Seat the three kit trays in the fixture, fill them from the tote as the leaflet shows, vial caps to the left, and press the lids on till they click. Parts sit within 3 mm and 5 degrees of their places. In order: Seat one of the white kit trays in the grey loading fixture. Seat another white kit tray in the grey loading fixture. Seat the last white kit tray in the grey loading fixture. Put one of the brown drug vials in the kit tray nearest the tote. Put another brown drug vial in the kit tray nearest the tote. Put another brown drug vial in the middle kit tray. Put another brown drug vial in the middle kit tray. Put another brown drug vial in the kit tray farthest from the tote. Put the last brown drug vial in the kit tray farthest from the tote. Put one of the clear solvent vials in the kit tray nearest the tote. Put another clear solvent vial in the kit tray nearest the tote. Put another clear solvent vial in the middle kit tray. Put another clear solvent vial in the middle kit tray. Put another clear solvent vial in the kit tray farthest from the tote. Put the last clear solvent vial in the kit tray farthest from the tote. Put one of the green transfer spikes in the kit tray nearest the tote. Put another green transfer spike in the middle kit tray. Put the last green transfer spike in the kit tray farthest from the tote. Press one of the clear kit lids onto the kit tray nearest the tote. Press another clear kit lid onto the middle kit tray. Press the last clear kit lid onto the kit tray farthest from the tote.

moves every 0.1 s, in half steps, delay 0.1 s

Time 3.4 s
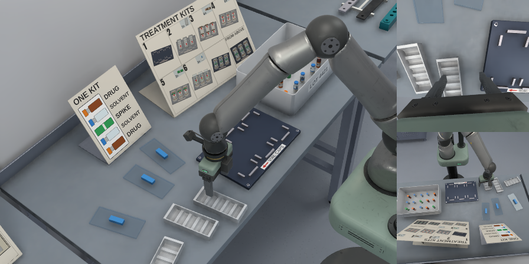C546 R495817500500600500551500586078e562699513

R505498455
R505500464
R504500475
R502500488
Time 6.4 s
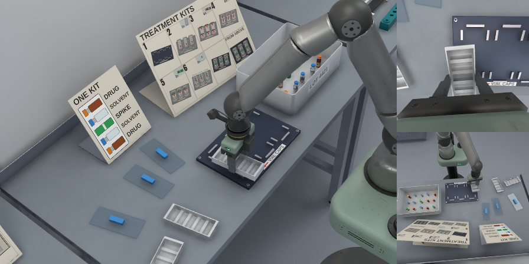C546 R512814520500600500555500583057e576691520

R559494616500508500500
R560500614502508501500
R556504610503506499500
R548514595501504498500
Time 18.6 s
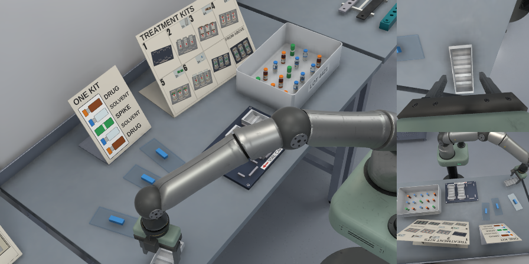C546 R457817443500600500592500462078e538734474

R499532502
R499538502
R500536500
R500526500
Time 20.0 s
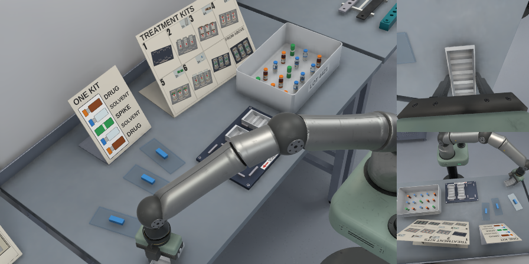C546 R457827443500600500592500462057e537738474

R514454525500498500500
R533446558500490500500e526424545
R551458589500478500500
R563468609500460500500
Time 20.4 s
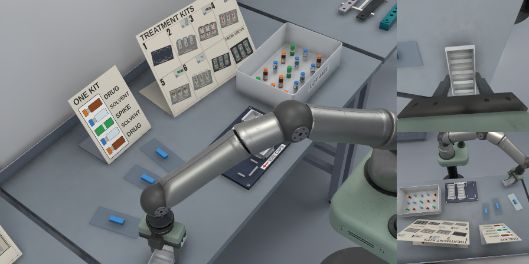C546 R461819449500600500594500465057e540728478

R567478614501446498500
R565486615501440498500
R565490615501438498500
R566492615501438498500
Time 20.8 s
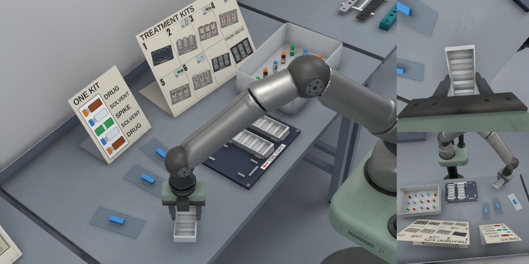C546 R475814474499600500600501502057e551709495

R566492615499438497500
R566492615499438497500
R566494615501438498500
R564500612500442500500
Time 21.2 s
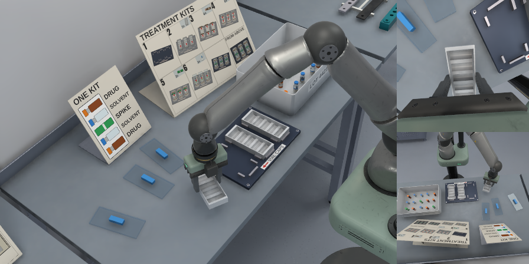C546 R489812499500600500588500548057e561699511

R563506609500448500500
R555516594501466498500e532490551
R543524574501482498500
R525530547500492500500
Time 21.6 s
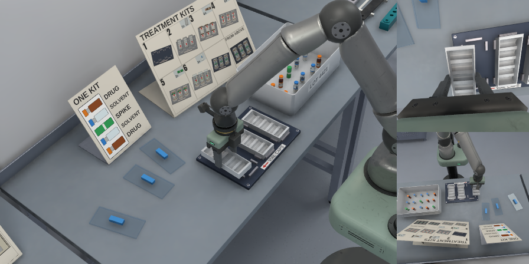C546 R503813522500600500565501576057e571695523

R513532523
R505520507
hold
R500500500
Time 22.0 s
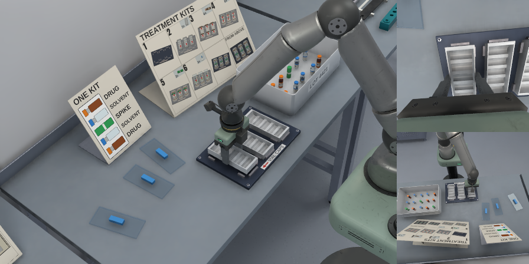C546 R507819529500600500562501578057e571696527

hold
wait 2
R500506500
R500510500
R500514500
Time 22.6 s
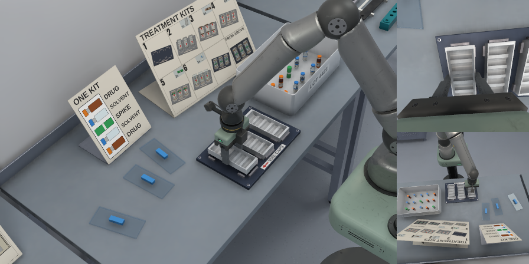C546 R507820529500600500562501578057e570697527

R500516500
R500514500
R500508500500500500513
R500504500
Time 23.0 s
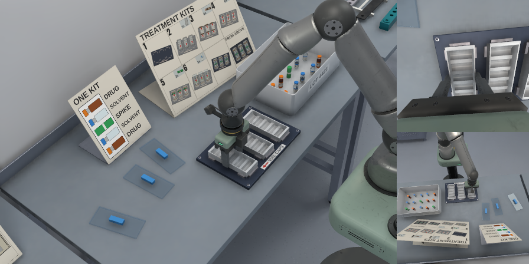C546 R507823529500600500562501578057e568698528

hold
hold
hold
hold
R501474503
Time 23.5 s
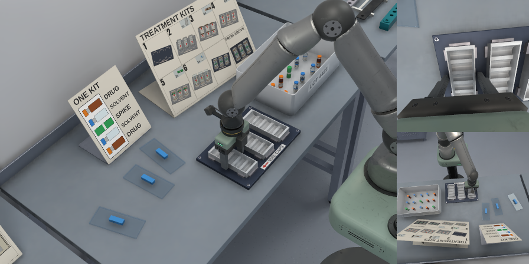C546 R507824529500600500562501578070e568698528

R505446512499502497460
R521436542497516494460
R536440575491530491463
R544450593486544488500
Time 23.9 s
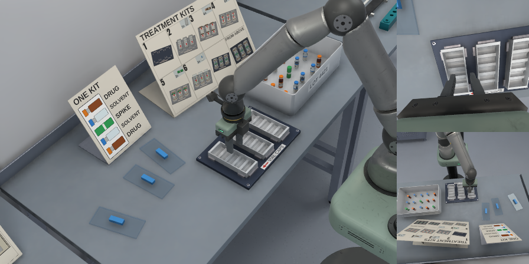C546 R509813536502600498569500573030e574695528

R548462595481556485500
R546470594478560486500
R547474592477560488500
R547476592475560492500
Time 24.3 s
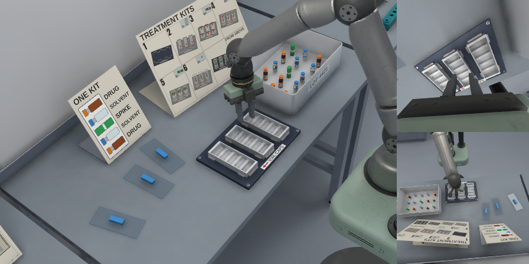C546 R520804556507598481592501539028e581694536

R546478594474560493500
R547480592474560498500
R548482590475560501500
R548486590476562503500e540518557
